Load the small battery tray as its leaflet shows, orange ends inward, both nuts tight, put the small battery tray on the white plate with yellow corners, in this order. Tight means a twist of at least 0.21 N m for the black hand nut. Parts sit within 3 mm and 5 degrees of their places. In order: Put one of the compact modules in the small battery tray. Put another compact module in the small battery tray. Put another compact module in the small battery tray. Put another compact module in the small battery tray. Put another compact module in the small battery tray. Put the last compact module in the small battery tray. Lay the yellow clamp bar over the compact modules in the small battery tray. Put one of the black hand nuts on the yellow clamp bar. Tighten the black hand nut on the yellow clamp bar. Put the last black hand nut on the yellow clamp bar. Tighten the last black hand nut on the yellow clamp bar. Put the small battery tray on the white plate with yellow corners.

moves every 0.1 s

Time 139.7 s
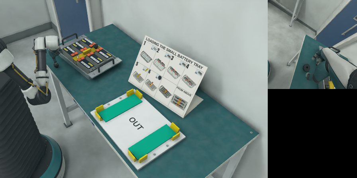C544 R374759588500600500464500593033t515514624i515580626m507544574r490540566l478539559e374749498

R499513500
R499516500
R499516500
R499512500
R499509500
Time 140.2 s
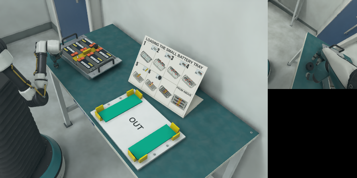C544 R374767588500600500463500593033t515514624i515580626m507544574r490540566l478539559e370751496

R499505500
R499502500
hold
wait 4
R499499501
hold
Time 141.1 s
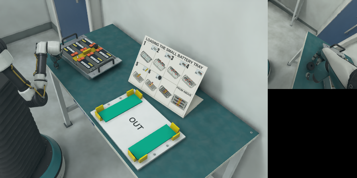C544 R374768588500600500463500593033t515514624i515580626m507544574r490540566l478539559e369751496

hold
hold
Rt500512500i500488499
hold
Rt500511500i500487500
Ri500496500
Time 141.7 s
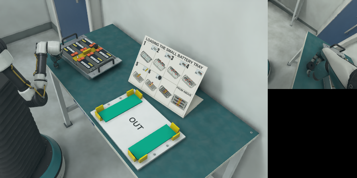C544 R374768588500600500463500593017t515524624i515568625m507544574r490540566l478539559e369751496

Rt500499500i500499500
Rt501510497i502489497m500500498r500500499l501501499
Rt502521493i503479493m500500497r500500497l501500497
Rt503528491i504474490m500500497l501500497
R499497500m500500497r500500497l501500497
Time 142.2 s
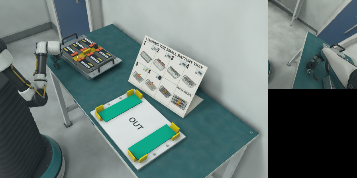C544 R374768588500600500463500593013t515527624i515566625m507544572r490540564l479539557e369751496

R499493500t502527490i505472489m500500497r500500497l501501497
R501485501500499500500t502527491i505473490m500500497r500500497
R504475502500497500500t502525491i504474490m500500497r500500497l500500498
R511469504500493500500t502524492i501475490m500500497r500501497l500500498
R520467505500489500500t503523492i501476491m500500497
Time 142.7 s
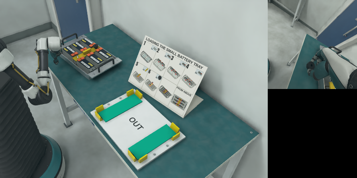C544 R376760589500600500459500591013t515527624i515566625m507544567r490540559l479540553e378747498

R527470506499486500500t503522493i504478492m500500497r500501498l500501498
R530477507499484500500t502521494i503479493
R530483508500484501500t502519494i503480493m500501498r499501498l500501499
R530487508501484501500i503481494l500501499
R530489508501484500500t501518495i503482494r500501499
